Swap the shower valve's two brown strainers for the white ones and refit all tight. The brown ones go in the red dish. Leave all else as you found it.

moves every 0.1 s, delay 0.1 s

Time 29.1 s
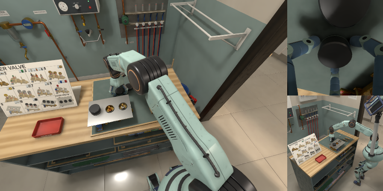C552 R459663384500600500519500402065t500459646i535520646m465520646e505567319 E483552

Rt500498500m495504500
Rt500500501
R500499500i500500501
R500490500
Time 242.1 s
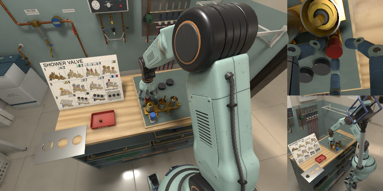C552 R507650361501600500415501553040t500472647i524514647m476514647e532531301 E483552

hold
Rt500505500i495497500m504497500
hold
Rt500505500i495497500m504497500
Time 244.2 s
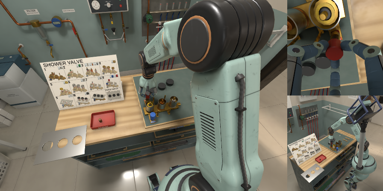C552 R509640362500600500415500553026t500479647i517510646m481511647e534526297 E483552

R555488514499500500500t500512495i486492493m515490492
R565498518t500514494i485492492m516489491
R565501518t500512495i487492493m515491492
R567501517t500513494i485491492m516490491
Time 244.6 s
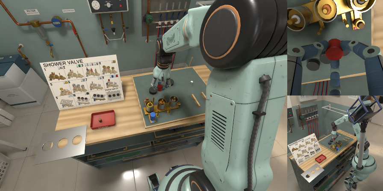C552 R529632367500600499415500553026t500479646i516510646m481511647e542524295 E483552

R564504516t500514494m517490491
R549523513
R533545508
R515555504m517489491
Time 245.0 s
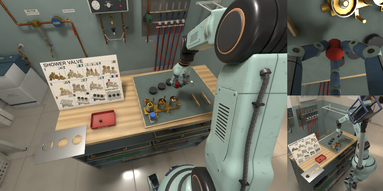C552 R555636374500600499415500553025t500479646i517510646m481511646e551527301 E483552

R504553501
R500543499
R499530499
R499516499
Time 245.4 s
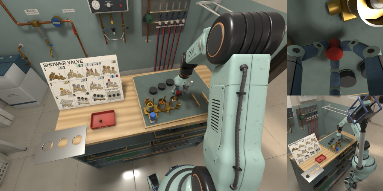C552 R559657375500600499415501553025t500479646i517510646m481511646e553536312 E483552

hold
hold
Rt500511496i488493494m513492494
Rt500504498i496498498m505497498
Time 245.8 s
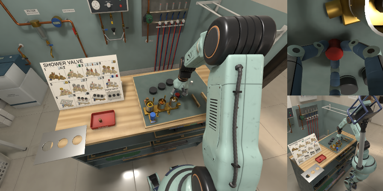C552 R559661375500600499415501553025t500479646i517510646m481511646e553538314 E483552

Rt500499500i501501500m499500500
Rt500497500i503502500m497501500
Rt500495500i504502500m496502500
Rt500493500i508504500m494504500
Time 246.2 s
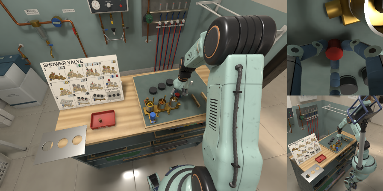C552 R559661375500600499415501553031t500476647i519511646m479512647e553538313 E483552

Rt500495500i506503500m496503500
Rt500498500
R500499500
R500490500
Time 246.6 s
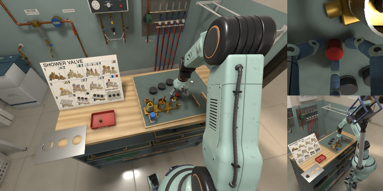C552 R559661375500600499415501553042t500471647i525514646m474515647e553538313 E483552

R500479501m501500500
R500465501
R498455500
R489450498
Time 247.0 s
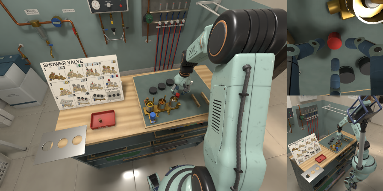C552 R559650375500600500415501553042t500471647i525514646m475515647e553534309 E483552

R478454495t500504500i496498500m504498500
R461472490t500504499i496498499m505497499
R446490486t500504500i497498500m503498500
R438499484t500504499i495497499m505497498
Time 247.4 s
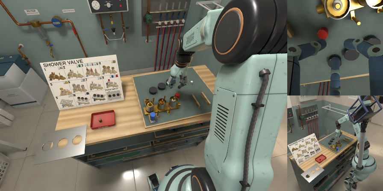C552 R546634372501600500415501553035t500474646i522513646m478513646e549526299 E483552

R439500485t500503500i497498500m502498500
R440501484t500502499i498499499m503498499
R440503484t500506498i493496497m508495497
R452513487t500502500i498499500m502499500
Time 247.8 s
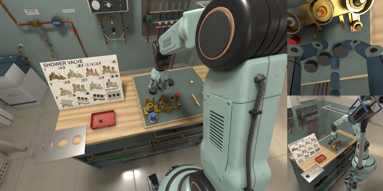C552 R520634365501600500415501553027t500478646i519511645m482511646e540524295 E483552

R465524491t500505498i493496497m506496497
R483526496t500499501i501501501m499501501
R494522499t500497501i504502502m496503502
R500513499t500496502i505503503
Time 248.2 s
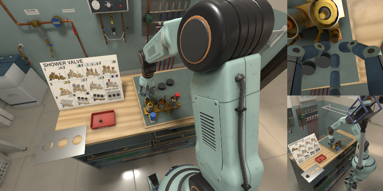C552 R508643361501600499415501553019t500481645i515509644m486508644e533527297 E483552

hold
R500501500
hold
R500502501
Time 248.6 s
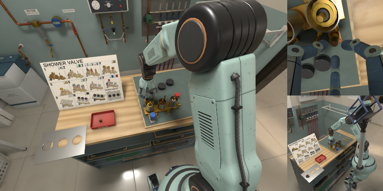C552 R507645361500600499415501553027t500478646i519511646m482511646e532529299 E483552

R501508501
R502515501
R502518500
R501518500
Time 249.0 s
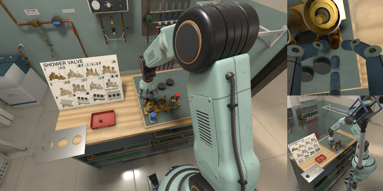C552 R508651362500600499415501553028t500478646i519511646m481511646e532531302 E483552

R500511499
R500503500
hold
R500500500t500505500i496498500m504497500
hold
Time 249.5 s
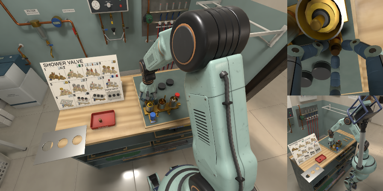C552 R508654362500600499415501553027t500478646i519511647m481511646e531532303 E483552

Rt500505500i496497500
Rt500505500i496497500m504498500
Rt500505500i496497500m504498500
Rt500505500i495498500m504498500
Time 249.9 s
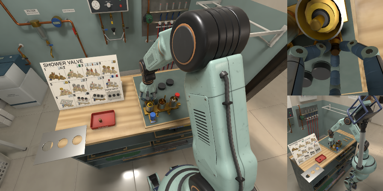C552 R508653362500600499415501553017t500484646i515508647m485508647e531532303 E483552

Rt500501500i499500500m501499500
Rt500504498i494497497m506496497
Rt500508495i489494493m511493493
Rt500511494i486492491m514492491
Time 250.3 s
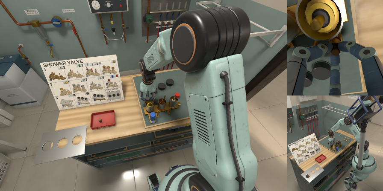C552 R508653362500600499415501553013t500486647i513507647m487508647e531532303 E483552

Rt500510495
hold
hold
hold
R500493500
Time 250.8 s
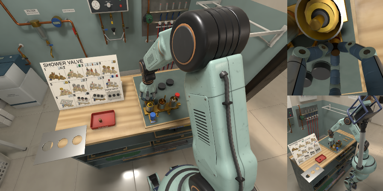C552 R508654362500600499415501553011t500487646i512507646m488507646e531532303 E483552

R500484500
R500474500
R498468499500499500500
R486464494500495500500
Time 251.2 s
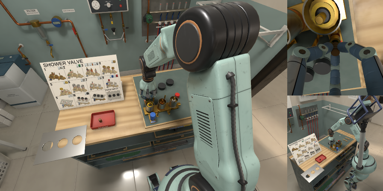C552 R508647361500600499415501553011t500487646i512507646m488507646e532529300 E483552

R472465487500490500500
R457477479500484500500
R447492473499480500500
R443500472499478500500
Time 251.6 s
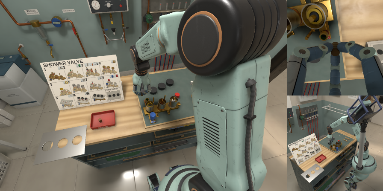C552 R497634356500600500408500540011t500487646i512507646m488507646e531524292 E483552

R443501472499478501500
R441500470500477501500
R443501471500477501500
R443503471499476501500
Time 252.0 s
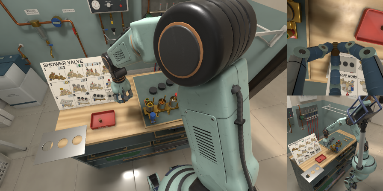C552 R472633343501600500400501507011t500487646i512507646m488507646e521526289 E483552

R445509472499475501500
R460523480500484501500
R476537488500494501500
R491535495
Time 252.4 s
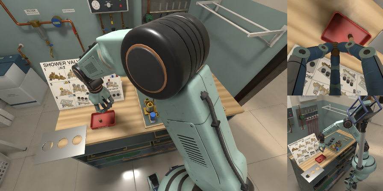C552 R450638332501600500403501476011t500487646i512506646m488507646e509531288 E483552

R498526499
R501514500
hold
hold
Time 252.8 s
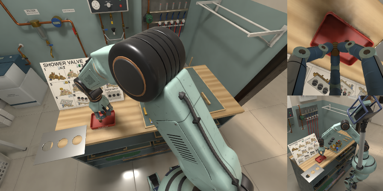C552 R447650331500600499403500475010t500487646i512506646m488507646e504536291 E483552

hold
R500508500
R500516500
R500522500i488493493
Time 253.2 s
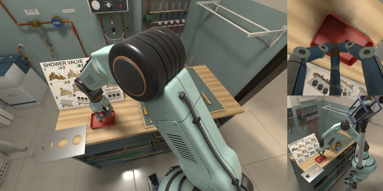C552 R447651331500600500403500475010t500487646i512506646m488507646e504537291 E483552

R501523500
R501521500
R500517499
R500509499
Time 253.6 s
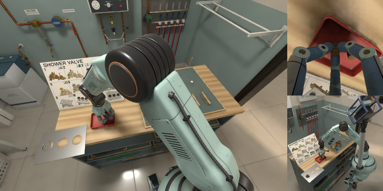C552 R448660331500600499403500475011t500487646i512506646m488507646e501541293 E483552

hold
R500500500
hold
Rt500507496i491495495m509494495
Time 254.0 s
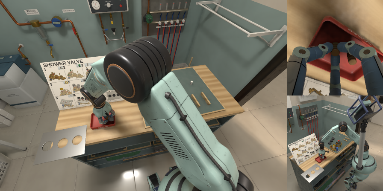C552 R448663331500600500403500475010t500487646i512506646m488507646e500542294 E483552

Rt500502499i497498499m503498499
Rt500499500i501501500m499501500
Rt500497500i503502500m497502500
Rt500495500i504502500m496502500
Rt500491500i507504500m493504500
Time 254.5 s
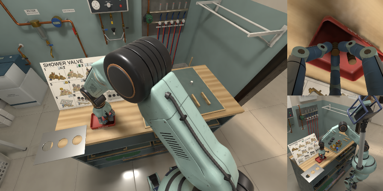C552 R448663331500600500403500475015t500485646i513507646m486508646e500542294 E483552

Rt500493500m495503500
hold
R500498500i501501500
R500490500
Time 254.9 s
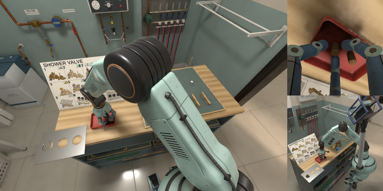C552 R448663331500600500403500475029t500477646i520511646m481511646e500542294 E483552

R500478500
R500463501
R501451502
R509447505500501500500
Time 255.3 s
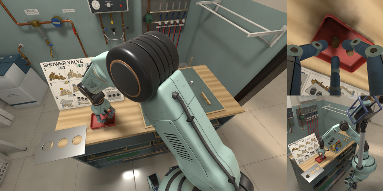C552 R448651331500600500403500475030t500477646i520511646m480512646e505535290 E483552

R520450511500503500500
R537469520499506499500
R551489527499509499500
R556499530500509499500
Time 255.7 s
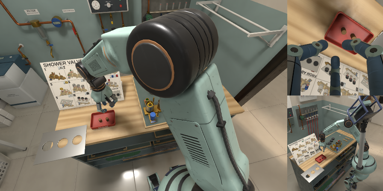C552 R457634336500600500402500480030t500477646i520511646m480512646e514528288 E483552

R557500530500509500500
R558500530500509500500
R559500531500510499500
R557501530500510499500
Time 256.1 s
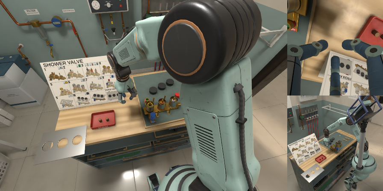C552 R482634349499600499400499494030t500477646i520511646m480512646e525525290 E483552

R557501530501509499500
R558500530501509499500
R558500531500509499500
R557500530500509499500
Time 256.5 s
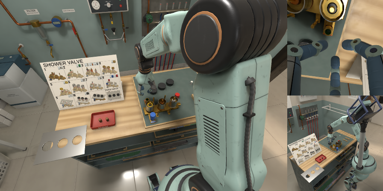C552 R507634362499600499400499508030t500477646i520511646m480512646e534525294 E483552

R558501531501509499500
R558500531501510499500
R558500531500510499500
R557500530500509499500
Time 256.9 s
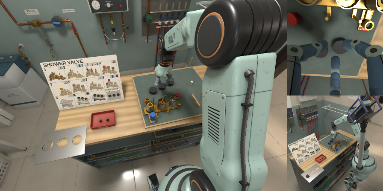C552 R532634375499600499402499522030t500477646i520511646m480512646e543528302 E483552

R558501530501509499500
R559501530501509499500
R558501530500510499500
R556501530500509499500
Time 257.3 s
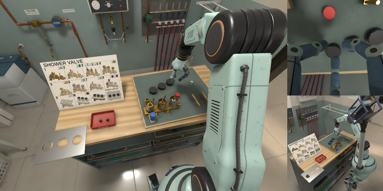C552 R557634388500600499406500535030t500477646i520511646m480512646e553535310 E483552

R558501531501509499500
R557505530501510499500
R552512527501509499500
R535528518501506500500
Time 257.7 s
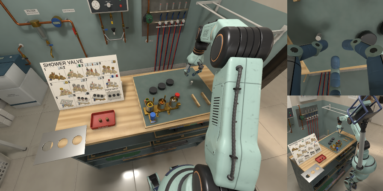C552 R581635401500600499412500548030t500477646i520511646m480512646e564548321 E483552

R515541508
R503538502
R500526500
R499514499500500499500
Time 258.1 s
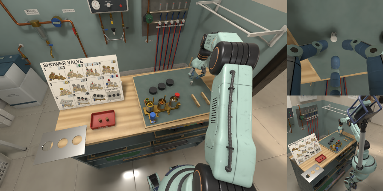C552 R591650406500600499415500553030t500477646i520511646m480512646e570560328 E483552

R500504500
hold
hold
R501508500
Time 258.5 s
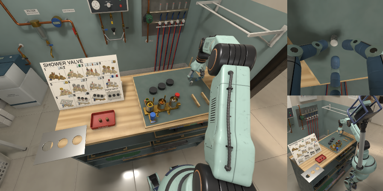C552 R591652406500600499415501553030t500477646i520511646m480512646e570561328 E483552

R502516500
R502520500
R501517500
R501511500
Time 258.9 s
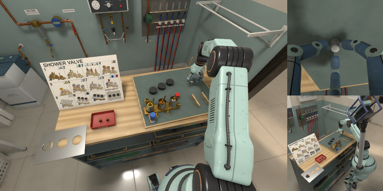C552 R592659406500600499415501553030t500477646i520511646m480512646e571563329 E483552

R500504500
hold
Rt500504500i496498500m503498500
hold
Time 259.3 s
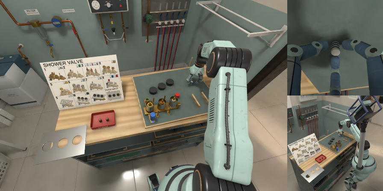C552 R592660406500600499415501553028t500478646i519511646m481511646e571565330 E483552

Rt500504500m503498500
Rt500504500i496498500m504498500
Rt500504500i496498500m503498500
Rt500504500i496498500m504498500
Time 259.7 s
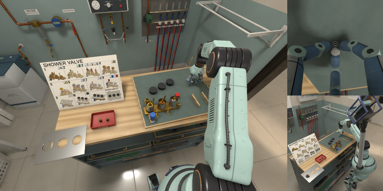C552 R592660406500600499415501553019t500482646i515509646m484509646e571565330 E483552

Rt500504500i496498500m504498500
Rt500504500i496498500m504498500
Rt500499500i499499500m500499500
Rt500503498i494496496m505496497
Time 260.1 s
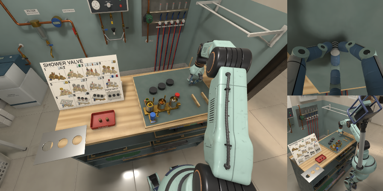C552 R592660406500600499415501553013t500486647i512507647m487508647e571565330 E483552

Rt500508496i489494493m510494494
Rt500511495i487493492m513493492
hold
hold
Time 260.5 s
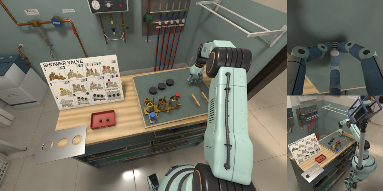C552 R592660406500600499415501553011t500486646i511506646m488507646e571565330 E483552

R500490500
R500477500
R500463500
R498453499
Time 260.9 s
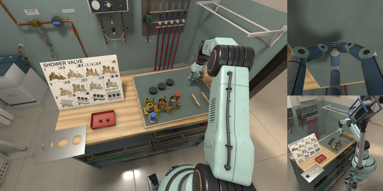C552 R592654406500600499415501553011t500486646i511506646m488507646e570562329 E483552

R488450494
R475455487
R459473479
R448491473
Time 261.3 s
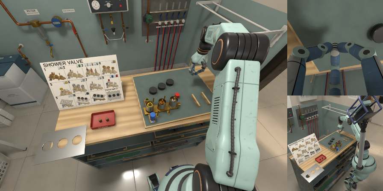C552 R585634402501600500415500553011t500486646i511506646m488507646e566550322 E483552

R443499470
R443500470
R444499470
R443499469
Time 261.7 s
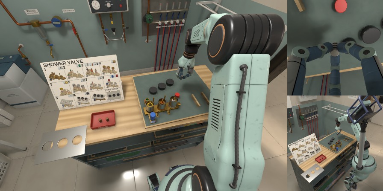C552 R560634389501600500415501553011t500486646i511506646m488507646e555537312 E483552

R443500469
R442500469
R443500470
R443500470
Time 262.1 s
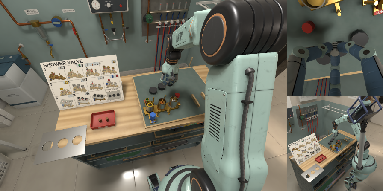C552 R536633376501600500415501553011t500486646i511506646m488507646e545529303 E483552

R443501470
R446505471
R459519478
R475533487
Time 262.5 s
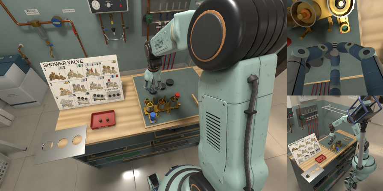C552 R512635363501600500415501553010t500486646i511506646m488507646e537525296 E483552

R489534494
R497525499
R501512500
Rt500510495i489493494m512492493
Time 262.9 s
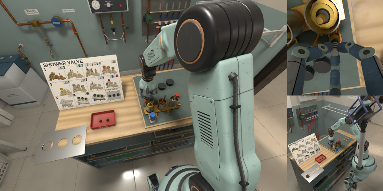C552 R508648361501600499415501553010t500486646i511506646m488507646e532529300 E483552

R500500500
hold
R500501500
R500503501
R500507502
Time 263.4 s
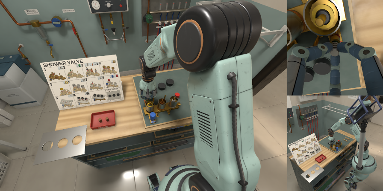C552 R508649361500600499415500553010t500486646i511506646m488507646e532530301 E483552

R500508502
R500508500
R500508500
R500507500
